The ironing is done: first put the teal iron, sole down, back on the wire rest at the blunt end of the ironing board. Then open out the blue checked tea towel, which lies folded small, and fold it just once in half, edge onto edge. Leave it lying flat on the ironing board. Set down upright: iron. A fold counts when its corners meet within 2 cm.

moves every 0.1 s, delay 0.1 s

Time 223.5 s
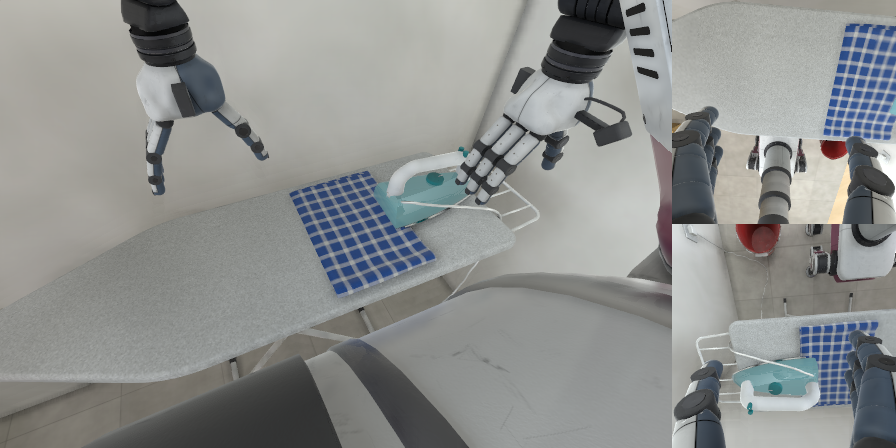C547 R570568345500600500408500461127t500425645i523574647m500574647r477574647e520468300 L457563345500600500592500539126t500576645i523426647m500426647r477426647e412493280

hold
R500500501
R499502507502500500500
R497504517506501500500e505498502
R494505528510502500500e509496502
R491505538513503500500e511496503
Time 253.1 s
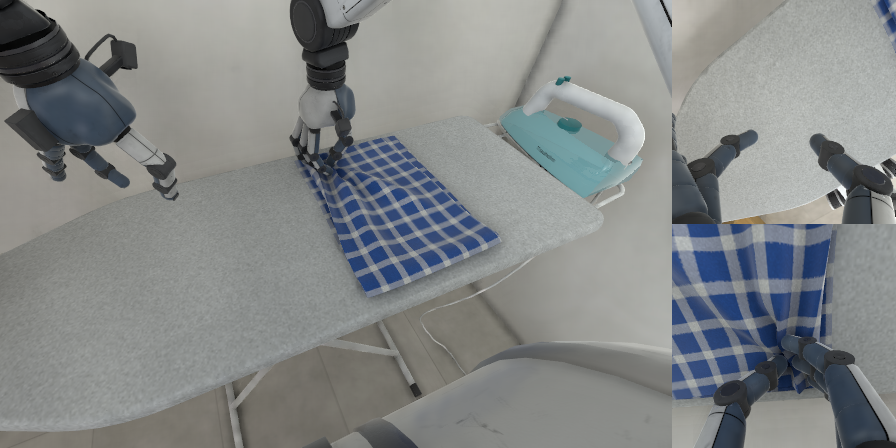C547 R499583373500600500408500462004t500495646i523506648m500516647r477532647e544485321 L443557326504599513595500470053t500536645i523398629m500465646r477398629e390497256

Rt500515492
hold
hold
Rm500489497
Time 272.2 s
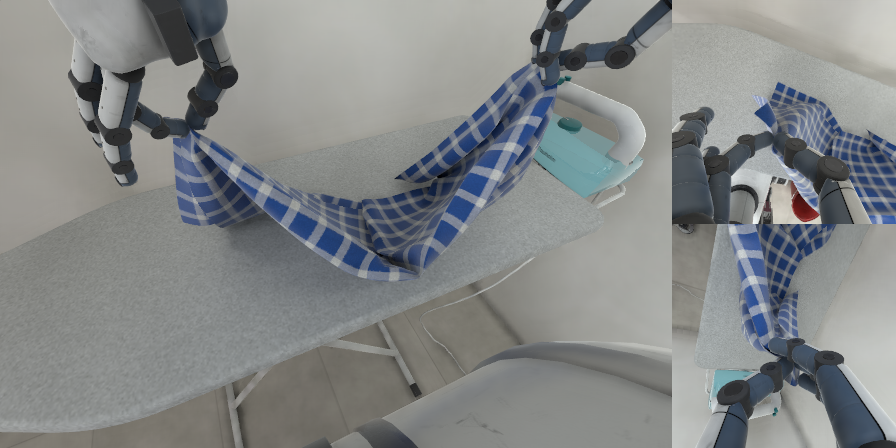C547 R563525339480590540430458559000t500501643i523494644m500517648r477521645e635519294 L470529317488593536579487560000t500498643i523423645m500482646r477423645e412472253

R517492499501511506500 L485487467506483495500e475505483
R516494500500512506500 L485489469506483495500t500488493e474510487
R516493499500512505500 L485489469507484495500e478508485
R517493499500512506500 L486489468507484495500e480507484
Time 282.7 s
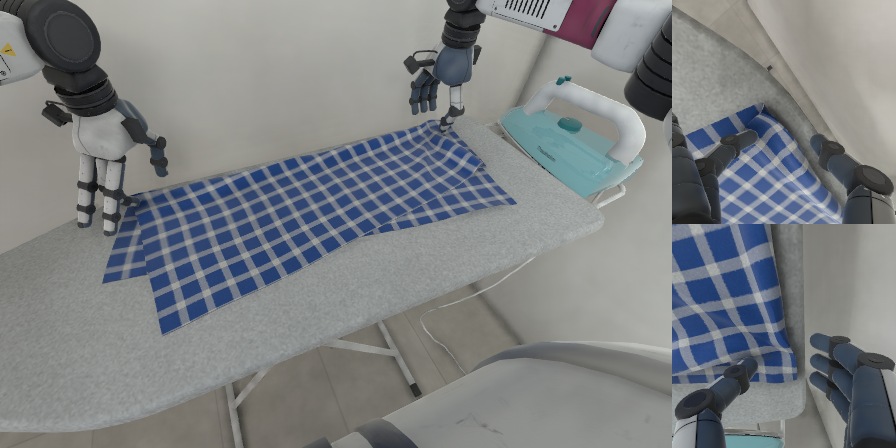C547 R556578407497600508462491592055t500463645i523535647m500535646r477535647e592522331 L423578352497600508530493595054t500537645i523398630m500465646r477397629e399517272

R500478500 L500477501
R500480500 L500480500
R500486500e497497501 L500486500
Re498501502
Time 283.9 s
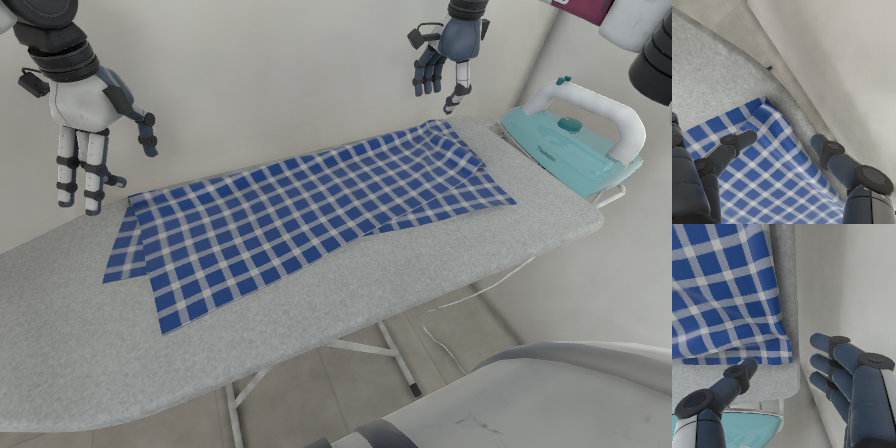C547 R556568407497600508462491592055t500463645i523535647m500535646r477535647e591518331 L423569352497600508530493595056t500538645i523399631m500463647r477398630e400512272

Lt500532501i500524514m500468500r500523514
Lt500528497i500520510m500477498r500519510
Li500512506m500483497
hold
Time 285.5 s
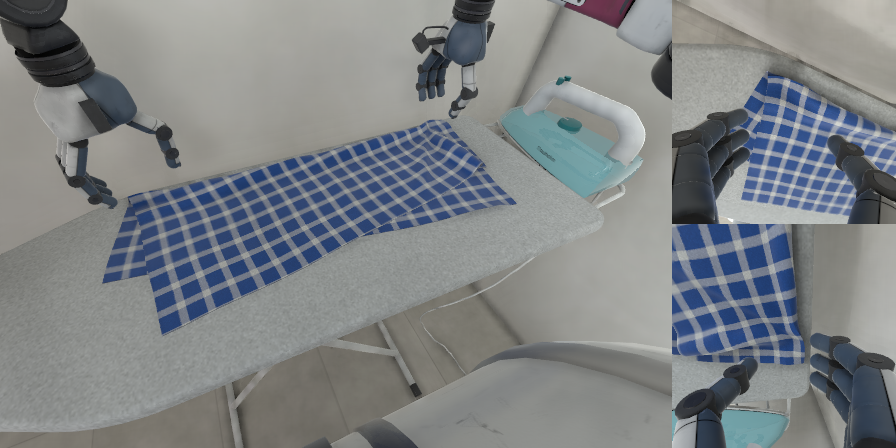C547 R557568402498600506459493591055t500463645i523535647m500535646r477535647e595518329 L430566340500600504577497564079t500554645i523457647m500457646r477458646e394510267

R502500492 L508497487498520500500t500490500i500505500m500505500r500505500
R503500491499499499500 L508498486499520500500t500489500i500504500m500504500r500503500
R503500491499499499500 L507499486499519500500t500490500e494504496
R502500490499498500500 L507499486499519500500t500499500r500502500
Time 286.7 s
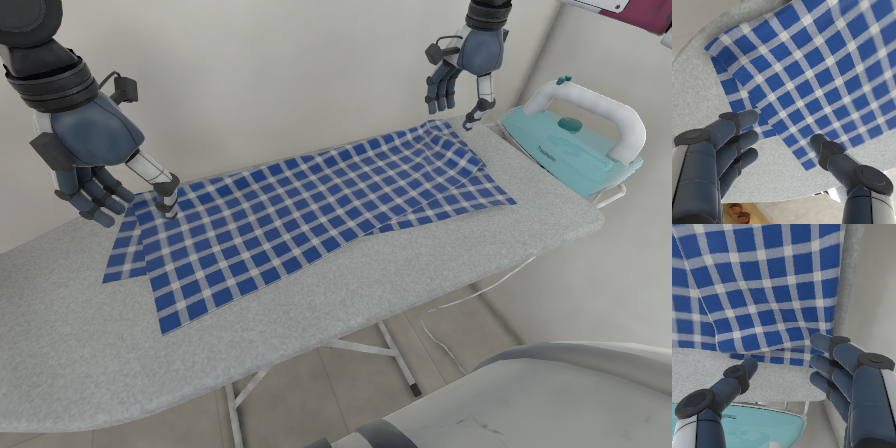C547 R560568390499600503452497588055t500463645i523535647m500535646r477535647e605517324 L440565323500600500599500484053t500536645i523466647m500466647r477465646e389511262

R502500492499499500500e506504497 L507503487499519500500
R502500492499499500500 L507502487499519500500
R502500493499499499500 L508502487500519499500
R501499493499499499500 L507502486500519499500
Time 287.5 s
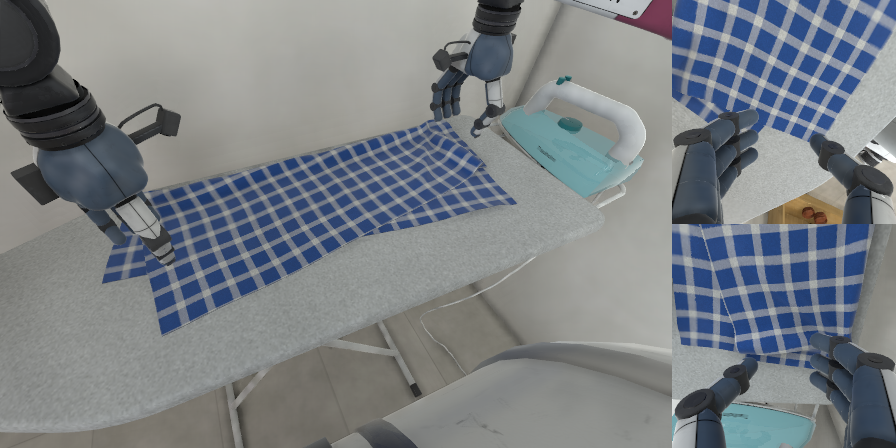C547 R562568384500600500450500586055t500463645i523535647m500535646r477535647e609518321 L446567311501600500575500433053t500537645i523466647m500465647r477465646e386513259

R501500495500499500500 L507503487499518500500
R501501496 L506502489500516500500e498506499
R501500497 L505501491500512499500
L502501495500507499500
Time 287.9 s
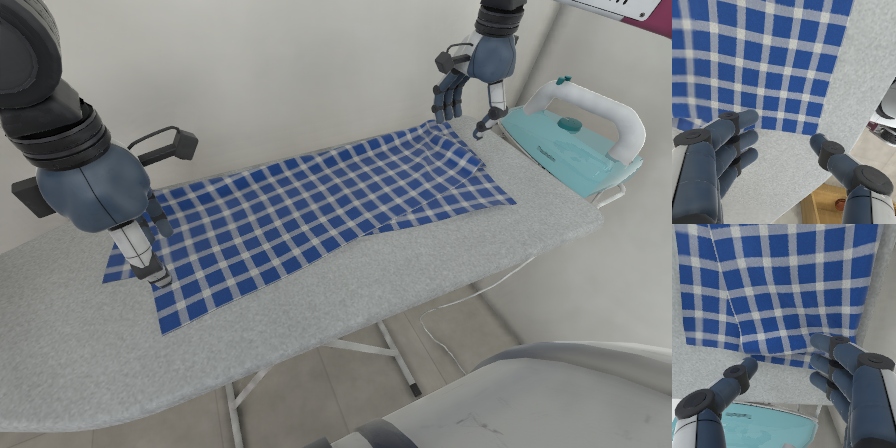C547 R562568382500600500449500586055t500463645i523535647m500535646r477535647e611519320 L449568307500600500556500417053t500537645i523466647m500465647r477465646e385514259

L501501498
R500501500
hold
hold
R504505505502500501500
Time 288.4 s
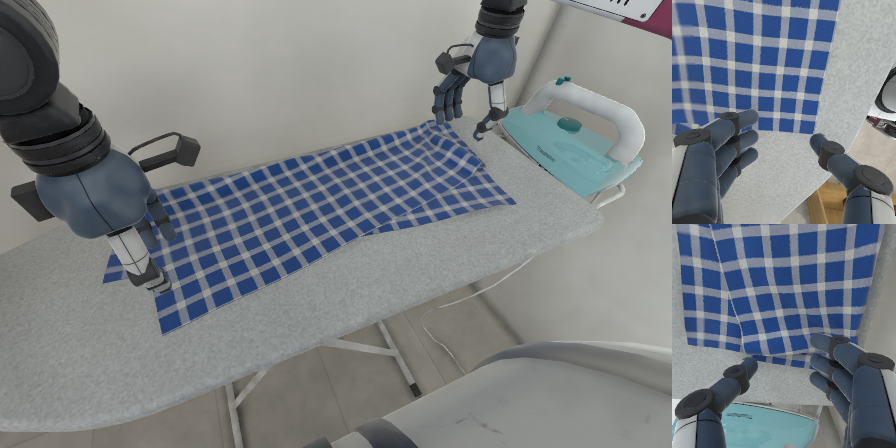C547 R562568382500600500449500586055t500463645i523535647m500535646r477535647e611519320 L449568306501600500552499415053t500537645i523466647m500465647r477465646e385515258

R509511511504501502500
R513516514506503503500
R514517514507503503500
R512518513506502502500
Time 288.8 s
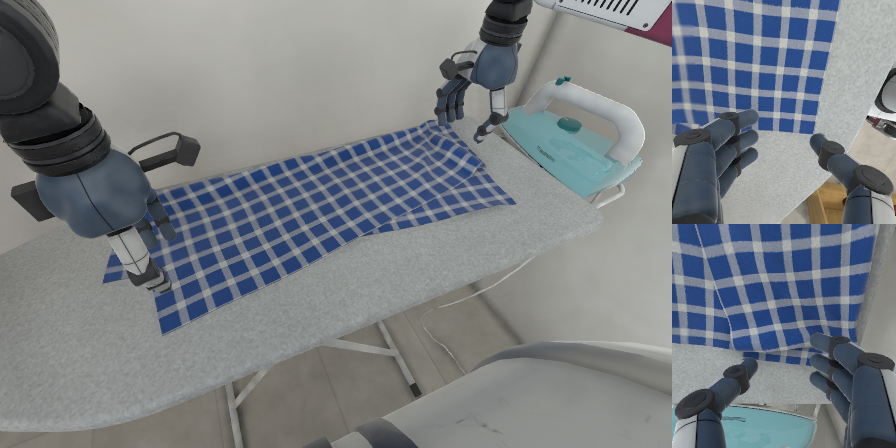C547 R565572386498600505451494587055t500463645i523535647m500535646r477535647e613520319 L449568306501600500552499415053t500537645i523466647m500465647r477465646e385515258

R509518511505502502500
R505516506
R501514502e503507498
R499512500e501507500
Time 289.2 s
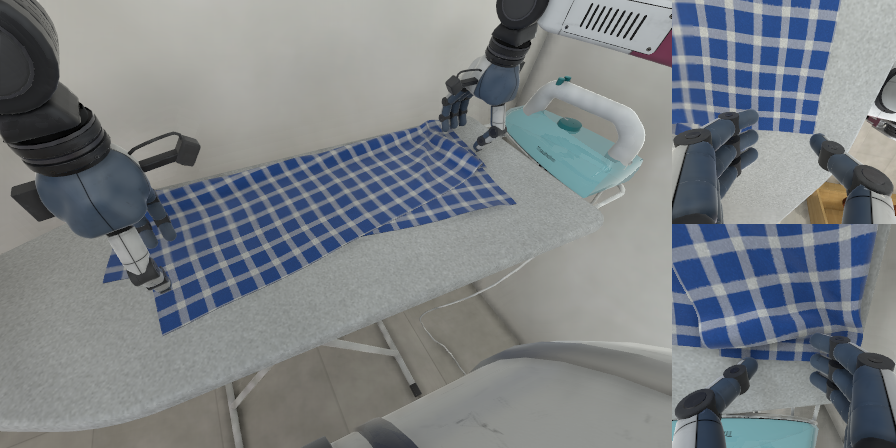C547 R569580390495599512453487588055t500463645i523535647m500535646r477535647e616524317 L449568306501600500553499415053t500537645i523466647m500465647r477465646e385515258

R498511500
R499507500
hold
hold
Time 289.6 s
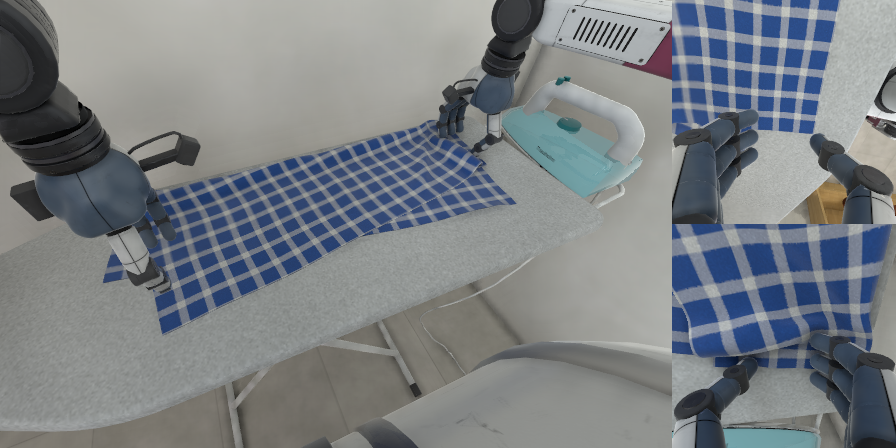C547 R569583391495599512453487587055t500463645i523535647m500535646r477535647e616525318 L449568306501600500553499415053t500537645i523466647m500465647r477465646e385515259

hold
R499504500501500501500
hold
hold
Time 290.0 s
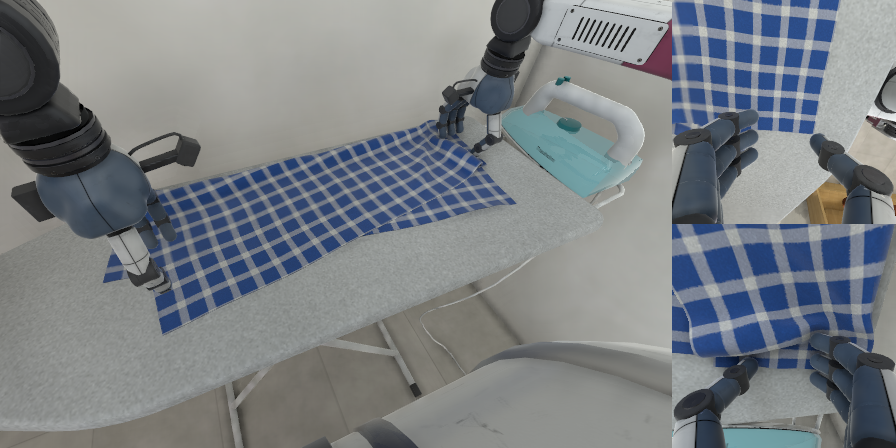C547 R569583391496599512453488587054t500464645i523535647m500535646r477535647e615525318 L449568306501600500553499415053t500537645i523466647m500465647r477465646e385515259

R501504501
R505503503
R509502505
R511502506
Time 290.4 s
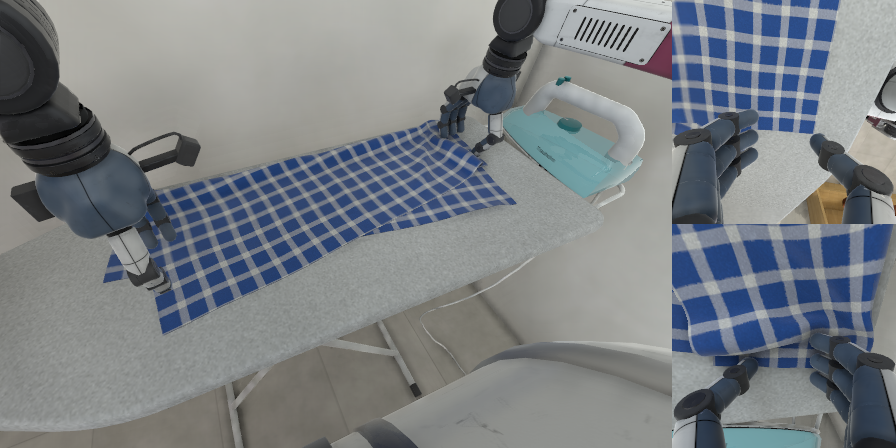C547 R570583391495599512453487587054t500464645i523535647m500535646r477535647e616525318 L449568306501600500553499415053t500537645i523466647m500465647r477465646e385515259

R511501506
R511501506
R511502506
R511502506
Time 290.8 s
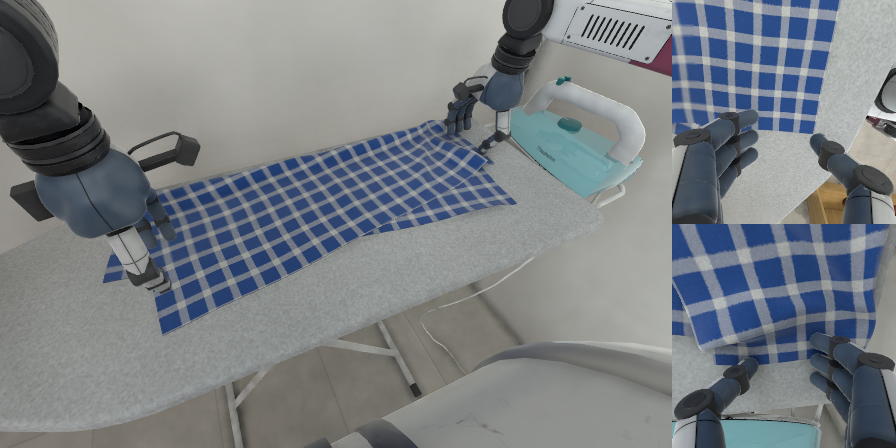C547 R574583393495599512453487587054t500464645i523535647m500535646r477535647e616525317 L449568306501600500553499415053t500537645i523466647m500465647r477465646e385515259

R510502506t500499501
R510502506
R508502505
R505502503
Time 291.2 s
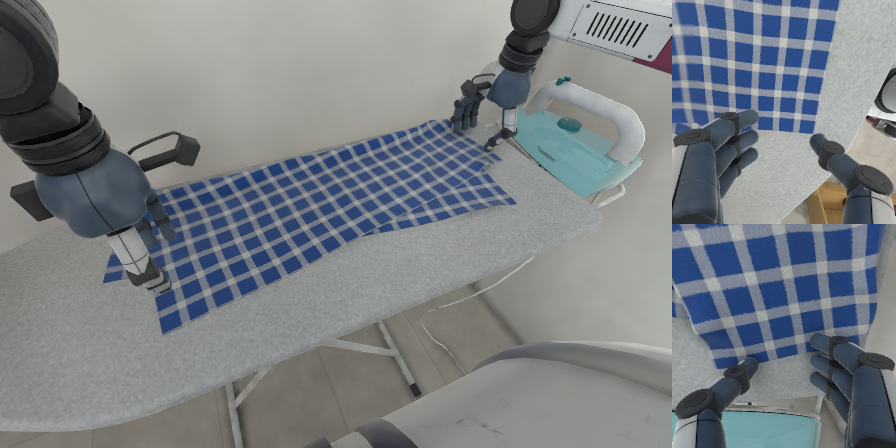C547 R578583396495599512453487587054t500464645i523535647m500535646r477535647e616525317 L449568306501600500553499415053t500537645i523466647m500465647r477465646e385515259

hold
hold
R501494500 L501506501
R501486499 L501513501500500501500
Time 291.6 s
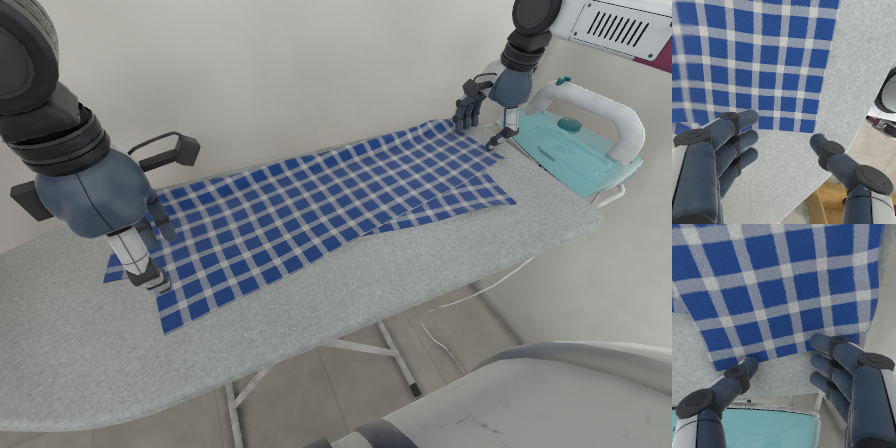C547 R578583396495599512453487587054t500464645i523535647m500535646r477535647e616525318 L449568306501600500553499415053t500537645i523466647m500465647r477465646e385515259

R497484494498498499500 L501519501500501501500
R493489487495496497500t500500499 L501520500
R491497483493494496500 L501520501500501500500
R491504482492494496500 L501518501
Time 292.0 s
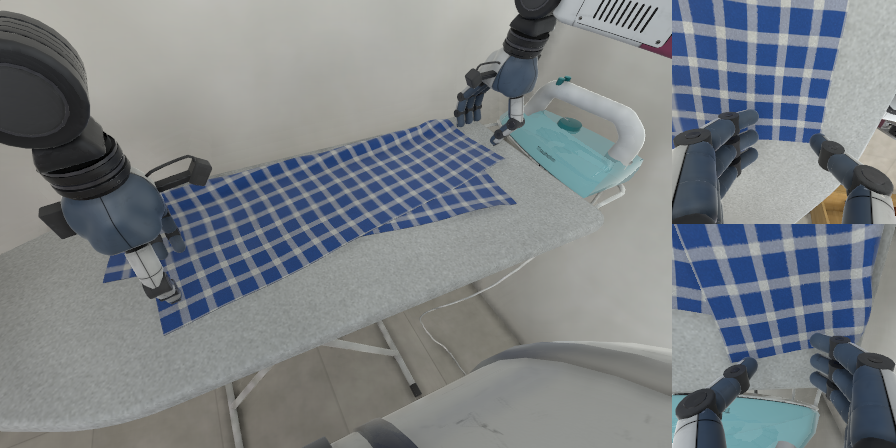C547 R576577391498600507449493586055t500463645i523535647m500535646r477535647e615522318 L450577306500600500552500414053t500537645i523466647m500465647r477465646e385519260

R493509487494495497500 L501514500
R496512493497497499500 L501512500
R499514497498499500500 L500511500
R500514499 L500509500
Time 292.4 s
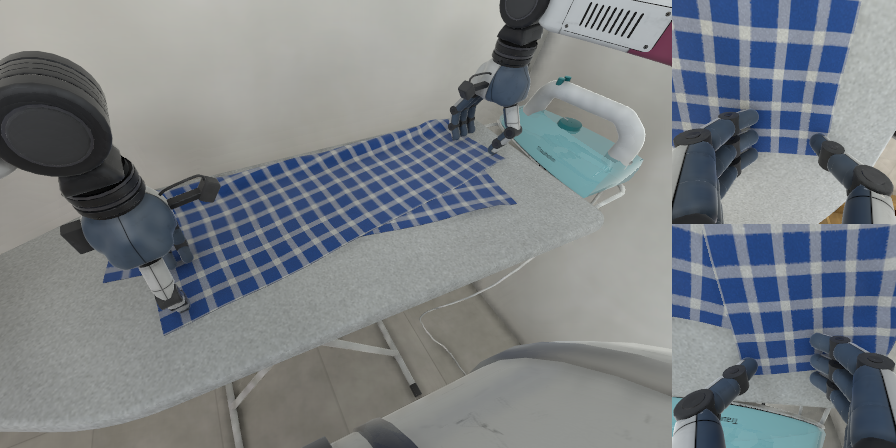C547 R574581388500600501444499583055t500463645i523535647m500535646r477535647e615523318 L450582306500600500551500414053t500537645i523466647m500465647r477465646e385521260

R500508500 L500505500
L500502500
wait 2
R500503500 L500503500i500499500
hold
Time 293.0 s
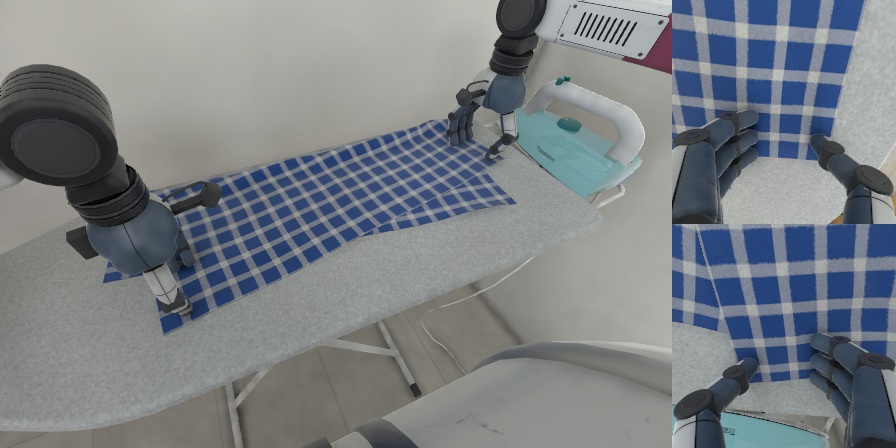C547 R574584388500600501445499583055t500463645i523535647m500535646r477535647e614524319 L450584306500600500551500414053t500537645i523465646m500465646r477465646e385522261

R500503500
hold
L500503500499500500500i500499501
Rt500501500m500500501 Lr500500501
hold
Rt500505500i500495500m500495500r500495500 Lt500495500i500505500m500505500r500505500
R500504500
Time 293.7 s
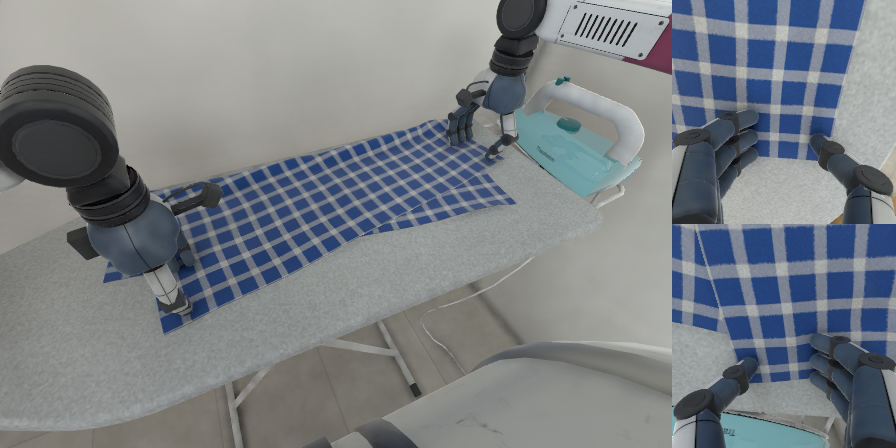C547 R574584388499600501445499583055t500463645i523535646m500535647r477535647e614524319 L450584306500600501551501414053t500536645i523465647m500465646r477465647e385522261

Rt500505500m500495500r500495500 Lt500495500r500505500
Rt500505500i500495500m500495500r500495500 L500504500t500495500i500505500m500505500r500505500
R501503499t500505500m500495500r500495500 Lt500495500m500505500r500505500
Rt500505500i500495500m500495500r500495500 Lt500495500m500505500r500505500
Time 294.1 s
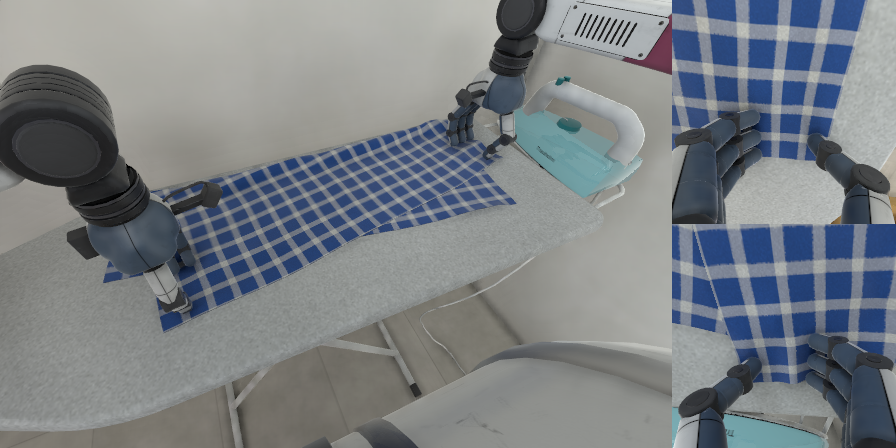C547 R574584388499600501445499583045t500469645i523533646m500532647r477529647e614524319 L450584307500600501551501414045t500533645i523467646m500470647r477471647e385522261

R501504500t500505500m500495500r500495500 L500503500t500494500i500505500m500505500r500505500
Rt500505500i500495500m500495500r500495500 Lm500505500r500505500
Rt500505500m500495500r500494500 L500504500t500494500i500500501m500505500r500505500
Rt500505500i500501500m500495500r500494500 Lt500494500i500499500m500505500r500505500
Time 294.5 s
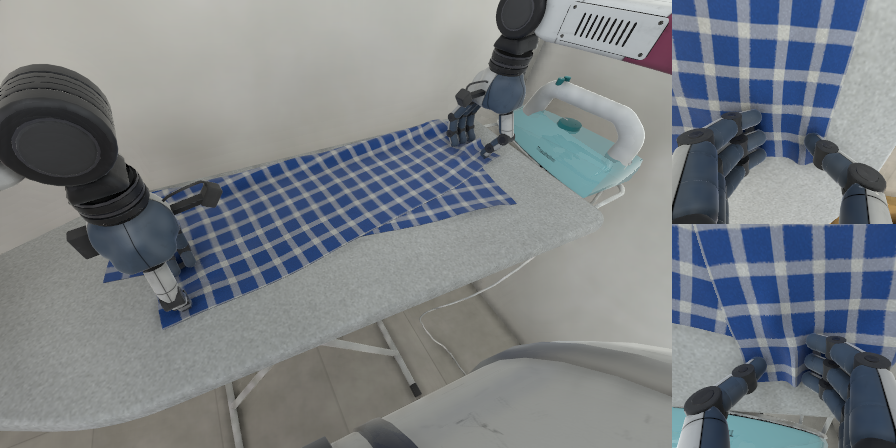C547 R574584388499600501445498583039t500473645i523531646m500529647r477525647e614524319 L450584307500600500552500414038t500530645i523469646m500474647r477475647e385522261

Rt500505500i500501500m500495500r500494500 Lm500505500r500505500
Rt500505500m500495500r500494500 Lt500499499m500505500r500505500
Rt500505500m500494500r500494499 Lm500505500r500505500
Rt500505500r500493499 L499503501m500505500r500506500
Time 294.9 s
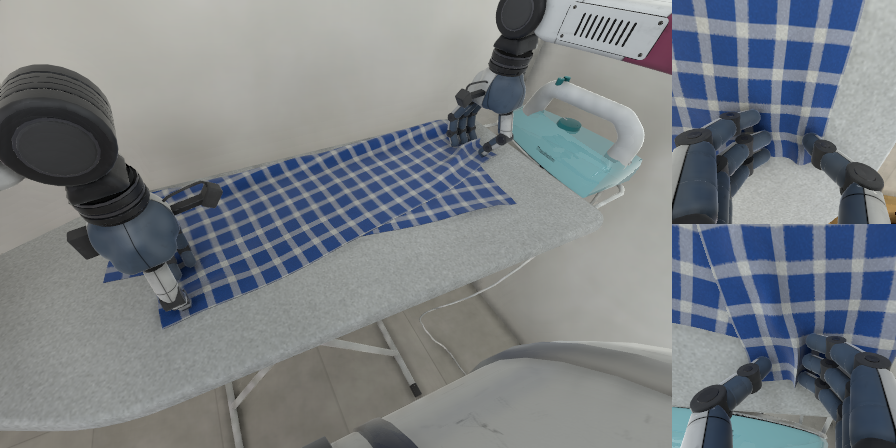C547 R574584388499600501444498583031t500478645i523531646m500527647r477521647e614524319 L450584306500600500551500414031t500529645i523467646m500480647r477479647e385522261

Rt500505500m500494499 L500503500m500505500
Rt500505500m500499500r500495500 Lm500505500r500506500
Rt500505500r500495500 L500504500m500505500r500501499
Rt500505500r500495500 Lm500505500
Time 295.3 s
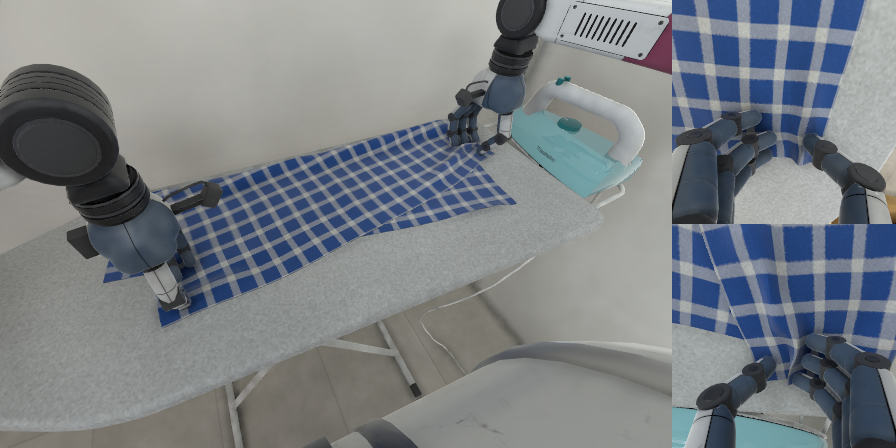C547 R574584388499600501444499583026t500483645i523531646m500526647r477515647e614524319 L450584307500600500551501414025t500529645i523468646m500485647r477481647e385522261

Rt500505500r500494500 Lm500505500
Rt500505500r500494500 Lt500501500m500505500
Rt500505500r500498500 Lt500500501m500501499
R502505499t500505500r500499499 Lt500494499i500503500m500504498r500503499
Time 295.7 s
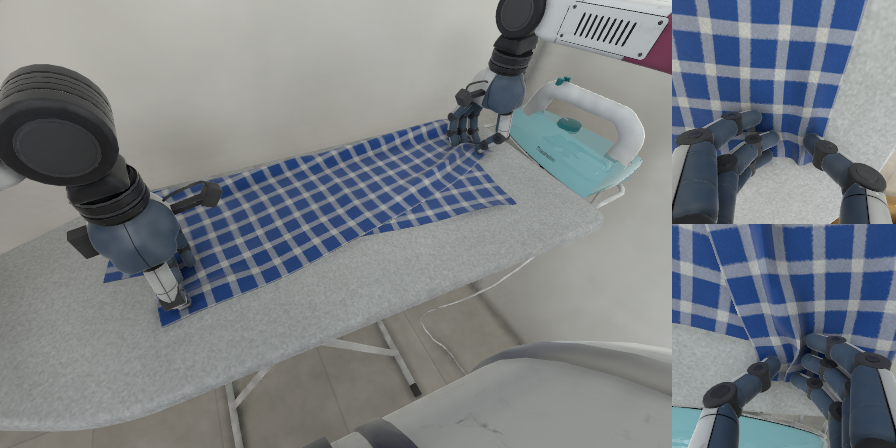C547 R574584388500600501444499583020t500488645i523531646m500526647r477513648e614524319 L450584307500600501551501414024t500529645i523469646m500488647r477482646e385522261

Rt500506500 Lt500487496i500506499m500507497r500506498
Rt500506499 Lt500483495i500509499m500508497r500508498
Rt500506499 Lm500507498
Rt500506499 Lt500491497i500509499m500505499r500505499
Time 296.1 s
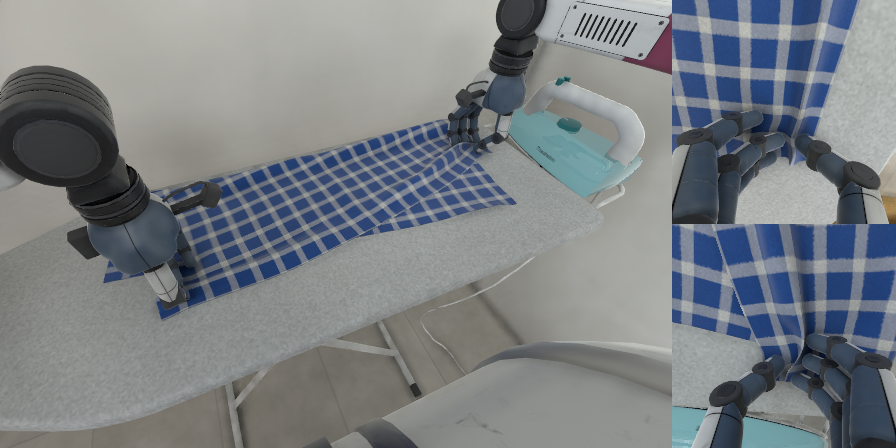C547 R574584388500600501444499583017t500493645i523532646m500527647r477514647e615524319 L450584307500600501552501414005t500518642i523471645m500494644r477487645e385522261

Rt500506497i500497500m500496499r500495498 Lt500494498i500509499m500505499r500505499
Rt500510494i500493499m500492498r500492497 Lt500494499m500505499
R501504500t500514492i500490499m500489498r500490497 L501502499i500506500m500506499r500504500
Lt500494499
